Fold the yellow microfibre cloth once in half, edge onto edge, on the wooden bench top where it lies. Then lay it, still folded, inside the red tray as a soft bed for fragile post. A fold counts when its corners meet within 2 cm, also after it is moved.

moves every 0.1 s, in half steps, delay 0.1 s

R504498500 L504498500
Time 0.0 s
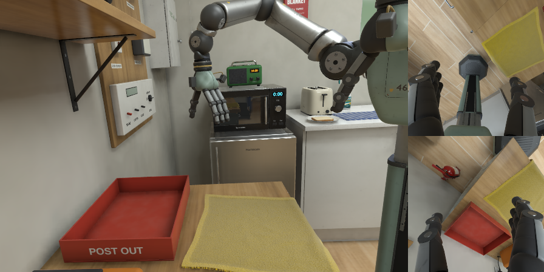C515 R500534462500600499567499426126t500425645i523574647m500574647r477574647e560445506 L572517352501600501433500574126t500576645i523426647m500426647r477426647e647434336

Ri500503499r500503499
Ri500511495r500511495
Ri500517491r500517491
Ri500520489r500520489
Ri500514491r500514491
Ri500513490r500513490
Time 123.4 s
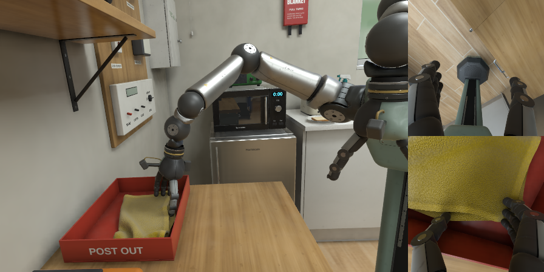C515 R465592429477597496466495594099t500441645i523557647m500558646r477558647e537490474 L572550352501600501433500574126t500576645i523426647m500426647r477426647e647467336

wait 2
Rt500496500i500504500m500503500r500504500
Rt500492500i500507500m500507500r500509500
Rt500488499i500509500m500509500r500513500
Rt500487498r500512499
R502502500t500489498r500509499
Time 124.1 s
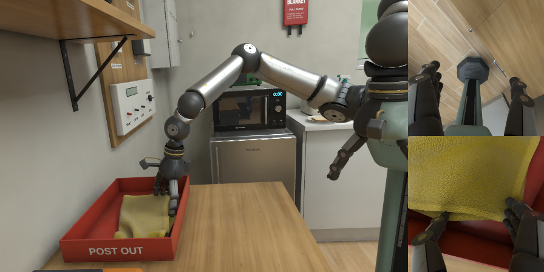C515 R465593429477597496466495594109t500437645i523563647m500564647r477564647e537491475 L572550352501600501433500574126t500576645i523426647m500426647r477426647e647467336

Rt500491498
hold
Rt500496499
Rr500500499
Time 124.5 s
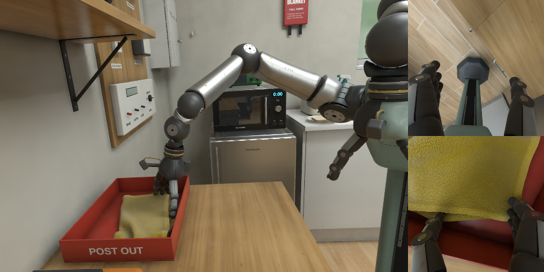C515 R465593429477597496466496594121t500428644i523567647m500567646r477572646e537491475 L572550352501600501433500574126t500576645i523426647m500426647r477426647e647467336

Rt500499500r500499500
R504502500t500502501m500499500r500500501
Rt500507503i500498501m500497501r500497502
Rt500512503i500496501m500495501r500495502
Rt500516504i500494502m500493502r500492503
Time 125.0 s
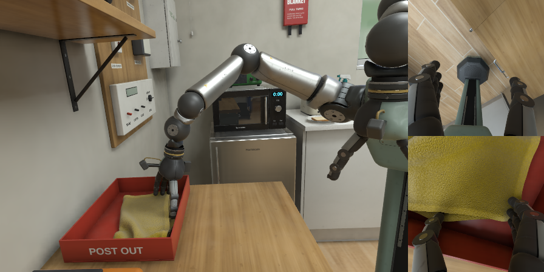C515 R465593429477597496465496594119t500429645i523566647m500566647r477571647e537491475 L572550352501600501433500574126t500576645i523426647m500426647r477426647e647467336

Rt500516503i500494501m500493501r500492502
hold
Rt500507501i500498500m500498500r500496500
Rt500503500i500500499r500498500
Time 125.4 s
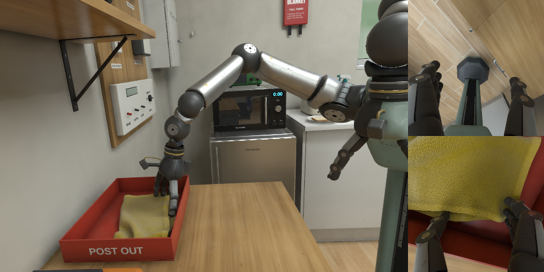C515 R465592429477597496465496594102t500439647i523560648m500560648r477566648e537491475 L572550352501600501433500574126t500576645i523426647m500426647r477426647e647467336

Rt500500499i500501499m500501499
hold
R502496500500500500500r500499499
R500480500502500500500t500500499
R498468502504498502500t500499499
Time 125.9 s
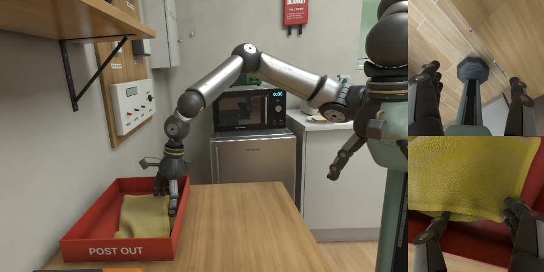C515 R465592429478597495465496594103t500440646i523561647m500561647r477565648e537491475 L572550352501600501433500574126t500576645i523426647m500426647r477426647e647467336

R490462501502492502500m500499500
R484468497500482500500t500495499i500503499m500503499
R482482496502474500500t500492499i500506499m500507499r500503499
R486494497502474500500t500493500m500507500r500503500
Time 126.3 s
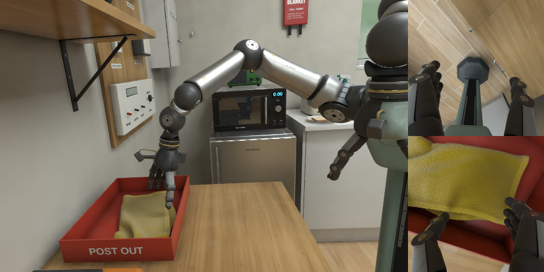C515 R462585429478597495457495590106t500437645i523562647m500561647r477564647e538488473 L572550352501600501433500574126t500576645i523426647m500426647r477426647e647467336

R494496499t500495500
Ri500502500
hold
hold
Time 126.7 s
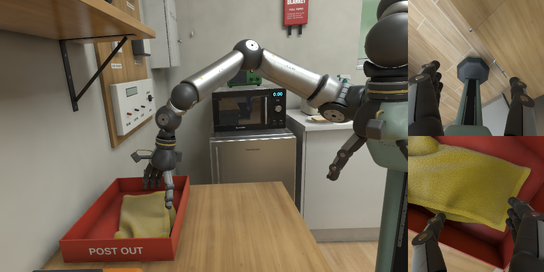C515 R460585429479597494449494586118t500431645i523567647m500568647r477567647e538488472 L572550352501600501433500574126t500576645i523426647m500426647r477426647e647467336

R511500509500510500500
R518504518500520500500
R520508522500520500500
R518510520500518500500
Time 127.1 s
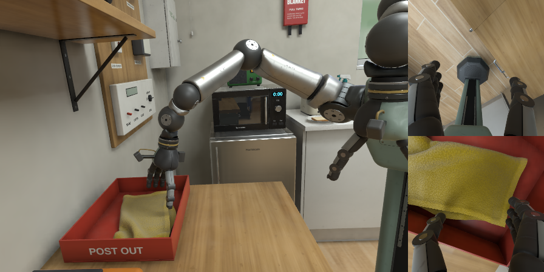C515 R462586431478597495457495590119t500431645i523567647m500568647r477567647e539488473 L572550352501600501433500574126t500576645i523426647m500426647r477426647e647467336

R511512513500512500500
R506512503
R504508500
hold
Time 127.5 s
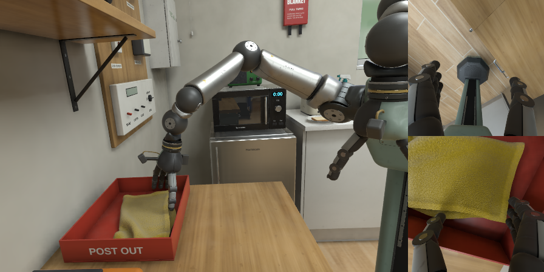C515 R464589433478598497463495593119t500431645i523567647m500568647r477567647e539488476 L572550352501600501433500574126t500576645i523426647m500426647r477426647e647467336

hold
hold
R506502497
R510506497
R508504497
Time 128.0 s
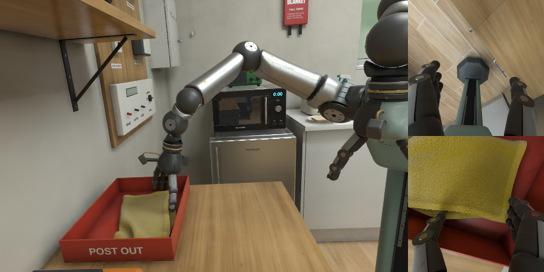C515 R465590433478598497463495593119t500431645i523567647m500568647r477567647e538489476 L572550352501600501433500574126t500576645i523426647m500426647r477426647e647467336

hold
R504498500
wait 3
R502498500
R502500500
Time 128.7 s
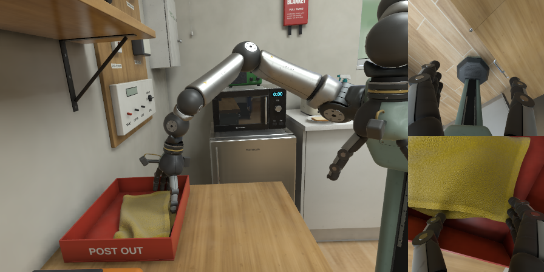C515 R465591433478598497463495593119t500431645i523567647m500568647r477567647e538489476 L572550352501600501433500574126t500576645i523426647m500426647r477426647e647467336

hold
R504500500
hold
R504500502
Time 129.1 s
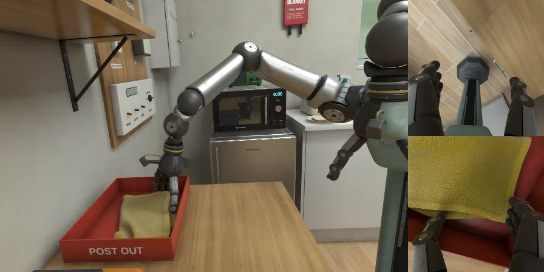C515 R465591433478598497463495593119t500431645i523567647m500568647r477567647e538489476 L572550352501600501433500574126t500576645i523426647m500426647r477426647e647467336

hold
R502498500
R502498500
hold
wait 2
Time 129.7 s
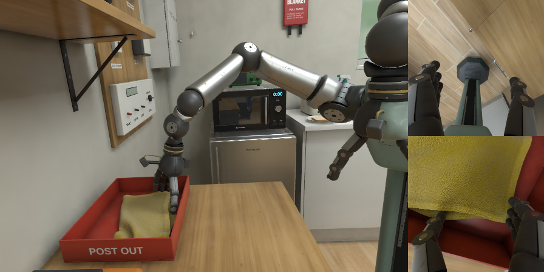C515 R465592433478598497463495593119t500431645i523567647m500568647r477567647e538489476 L572550352501600501433500574126t500576645i523426647m500426647r477426647e647467336

R504498500
R504500500
R502500500
R502500500
R504500500
R504500500
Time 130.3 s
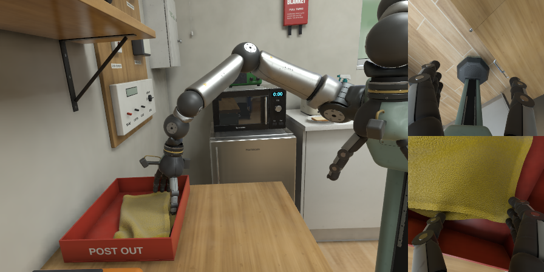C515 R465592433478598497463495593119t500431645i523567647m500568647r477567647e538490476 L572550352501600501433500574126t500576645i523426647m500426647r477426647e647467336

hold
hold
R502500500
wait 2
Rr500500499
R500500500500496502500
R498500500500490502500
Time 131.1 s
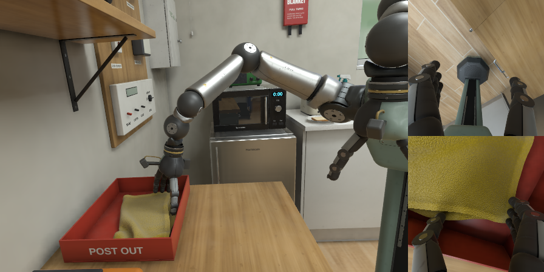C515 R465592433478598497463495593119t500431645i523567647m500568647r477567647e538490476 L572550352501600501433500574126t500576645i523426647m500426647r477426647e647467336

R496498502500488500500
R496500502502490500500
R496500500502490500500t500501500
R498498500500490500500r500500501
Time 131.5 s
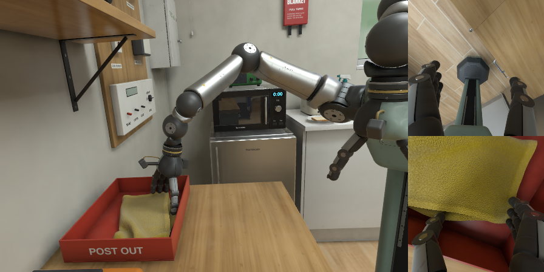C515 R464593433478597495456495590119t500430645i523567647m500568647r477567646e538490476 L572550352501600501433500574126t500576645i523426647m500426647r477426647e647467336

R500500500500492500500
hold
Rt500502501
Rr500499500
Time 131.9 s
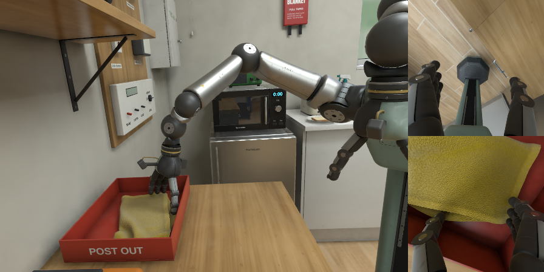C515 R463593433479598493451495587119t500431645i523567647m500568647r477568647e538490476 L572550352501600501433500574126t500576645i523426647m500426647r477426647e647467336

hold
R500500502500498502500r500498500
R498498502500494502500
R496498500500492500500
R496500500502492500500
R498498500502492500500
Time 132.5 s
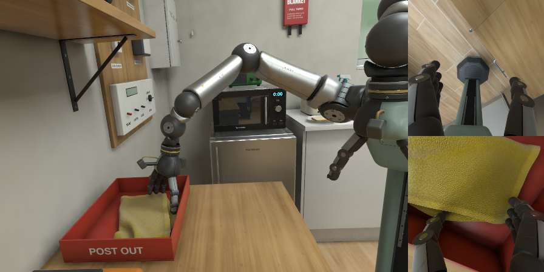C515 R462592433479597492448496585119t500431645i523567647m500568647r477567647e537490476 L572550352501600501433500574126t500576645i523426647m500426647r477426647e647467336

R498498500500492500500
hold
R502500502500498502500r500501500
hold
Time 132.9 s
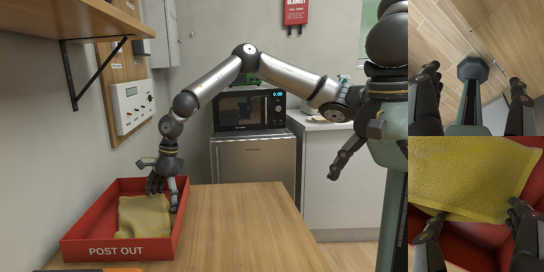C515 R461592433480598491444496583118t500431645i523567647m500568647r477566647e537490475 L572550352501600501433500574126t500576645i523426647m500426647r477426647e647467336

R502498500
R502496500
R502484500
R502466500r500500501
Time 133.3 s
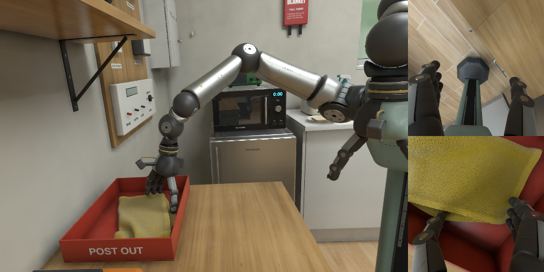C515 R461592433479597491444495583118t500431645i523567647m500568647r477567646e537490476 L572550352501600501433500574126t500576645i523426647m500426647r477426647e647467336

R506454499500508500500
R512452499498518498500t500499500r500499500
R520436498494528499500r500499500
R528414497492534499500
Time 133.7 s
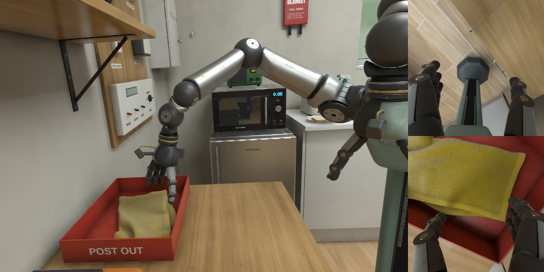C515 R463583433479598492452497588118t500432645i523567647m500568647r477567647e540486476 L572550352501600501433500574126t500576645i523426647m500426647r477426647e647467336

R524428498488554495500
R514466499483578493500
R504496500481590492500
R500502500481594492500e483528508
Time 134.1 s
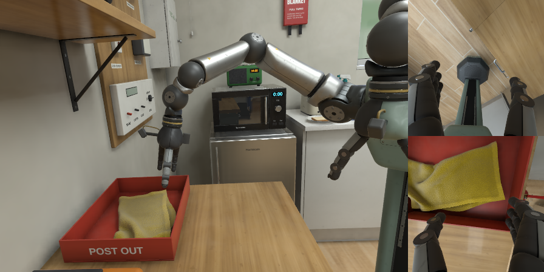C515 R466571432479597491498508600119t500431645i523567647m500568647r477567647e543482481 L573550352501600501433500574126t500576645i523426647m500426647r477426647e647467336

R502500500481596494500
R504496500479596494500
R506496499479594494500
R504496502479598492500
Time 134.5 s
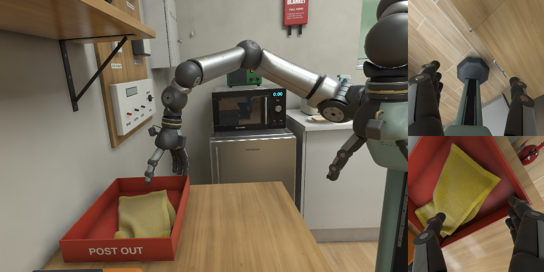C515 R466571432479597491564520574119t500431645i523567647m500568647r477567647e541487483 L572550352501600501433500574126t500576645i523426647m500426647r477426647e647467336

R502498500481598492500
R502500500481594494500
R504498500479594494500e488524505
R504496500479596494500
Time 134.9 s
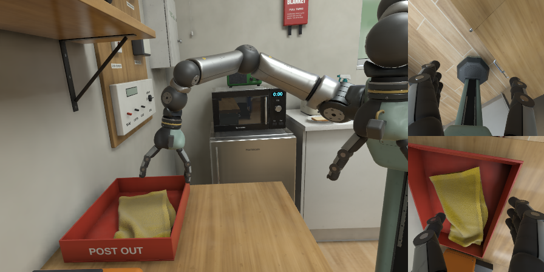C515 R466572433479598492597521508119t500431645i523567647m500568647r477567647e539491485 L572550352501600501433500574126t500576645i523426647m500426647r477426647e647467336

R504498502479598494500e495506494
R504498500479598494500
R504496498479596494500e497500492
R502498500479594494500
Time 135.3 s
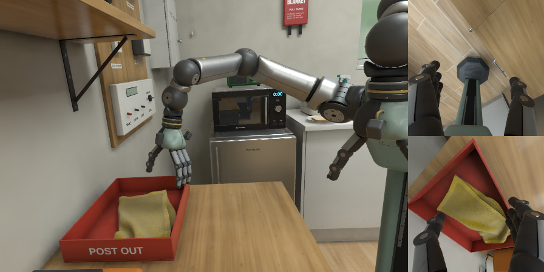C515 R466571432479597492578512438119t500431645i523567647m500568647r477567647e538493486 L572550352501600501433500574126t500576645i523426647m500426647r477426647e647467336

R504500502480566504500
R509504505480528518500
R511504505480504528500
R510504503481498530500
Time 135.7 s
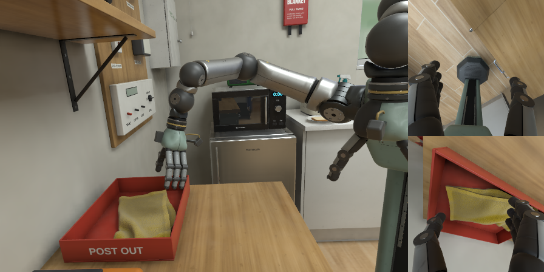C515 R466572433469594486548503412119t500431645i523567647m500568647r477567647e540497494 L572550352501600501433500574126t500576645i523426647m500426647r477426647e647467336

R510504501481498532500
R510504499481498532500
R510506499483498530500
R508506501484498526500
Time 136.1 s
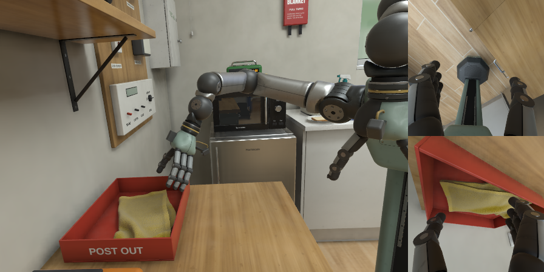C515 R468573433448581472548501413119t500431645i523567647m500568647r477567647e545511513 L572550352501600501433500574126t500576645i523426647m500426647r477426647e647467336

R506502501490498517500
R506500501495500509500
hold
R502496498
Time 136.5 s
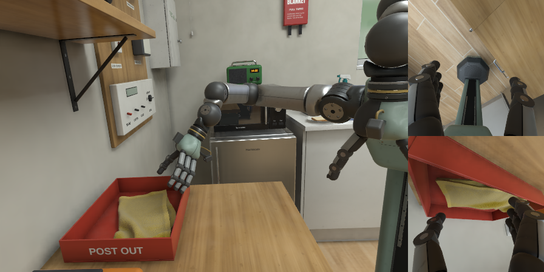C515 R468574433440573467549500413119t500431645i523567647m500568647r477567647e548525521 L572550352501600501433500574126t500576645i523426647m500426647r477426647e647467336

hold
hold
R489502491501498490500
R468504477500496478500
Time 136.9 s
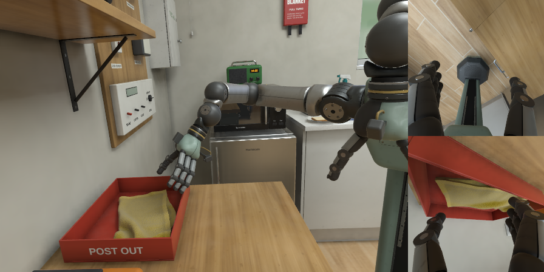C515 R468574433441574467549500413119t500431645i523567647m500568647r477567647e548525521 L572550352501600501433500574126t500576645i523426647m500426647r477426647e647467336

R455506464501494472500
R452508460501494470500
R452508462501494468500
R453508464501494468500
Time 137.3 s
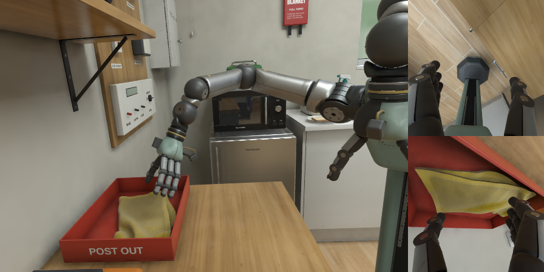C515 R458577425460585466552490415119t500431645i523567647m500568647r477567647e541506505 L572550352501600501433500574126t500576645i523426647m500426647r477426647e647467336

R457510468499494472500
R461514471500494476500
R470522481501496484500
R481530490
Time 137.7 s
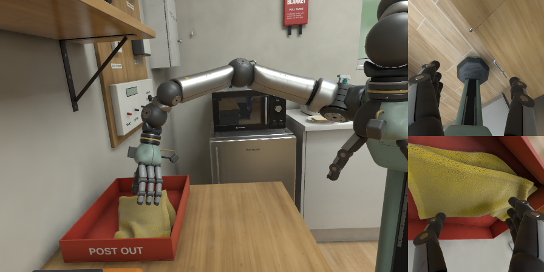C515 R448580418480592465552480417119t500431645i523567647m500568647r477567647e533502479 L572550352501600501433500574126t500576645i523426647m500426647r477426647e647467336

R488532499
R492524503
R498514502
R502504500
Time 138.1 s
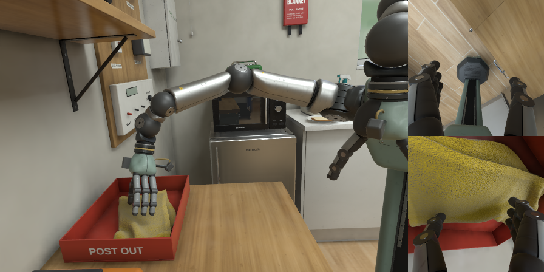C515 R445587417482592465552479417119t500431645i523567647m500568647r477567647e530506473 L572550352501600501433500574126t500576645i523426647m500426647r477426647e647467336

hold
hold
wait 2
R502498500
R502500500
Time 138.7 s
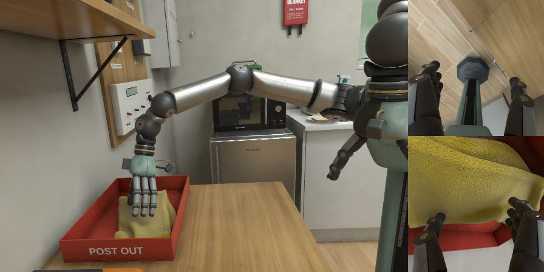C515 R445588417481592465552479417119t500431645i523567647m500568647r477567647e530507473 L572550352501600501433500574126t500576645i523426647m500426647r477426647e647467336

R504500500
hold
R504498502
R504500502
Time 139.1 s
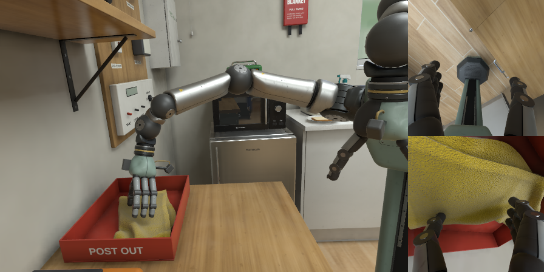C515 R445588417481592465552479417119t500431645i523567647m500568647r477567647e530507473 L572550352501600501433500574126t500576645i523426647m500426647r477426647e647467336

hold
R504500500
R504500500
hold
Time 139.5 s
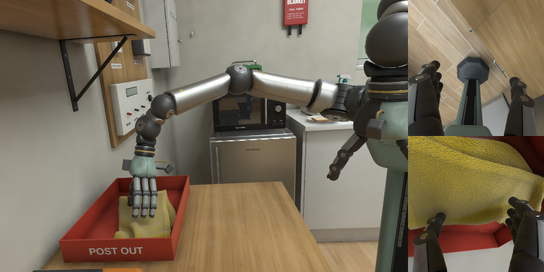C515 R445589417481592465552479417119t500431645i523567647m500568647r477567647e530507473 L572550352501600501433500574126t500576645i523426647m500426647r477426647e647467336

hold
R504498502
R507500507t500501499
R509498513
R511498515
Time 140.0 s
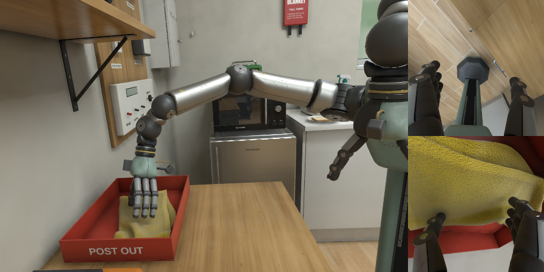C515 R446589418481592465552479417118t500431645i523567647m500568647r477567647e530507474 L572550352501600501433500574126t500576645i523426647m500426647r477426647e647467336

R511498515
R511498515t500499500
R511498515
R513500515
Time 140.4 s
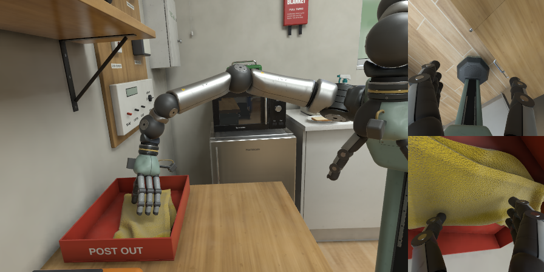C515 R447589421481592465552479417118t500432644i523567647m500568647r477567647e531506478 L572550352501600501433500574126t500576645i523426647m500426647r477426647e647467336

R511498515
R511498513
R509500511
R507498507
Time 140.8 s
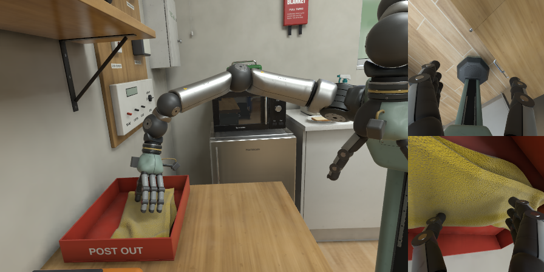C515 R449589424481592465552479417118t500431645i523567647m500568647r477567647e532506482 L572550352501600501433500574126t500576645i523426647m500426647r477426647e647467336

hold
hold
R504480500
R508460501t500499501
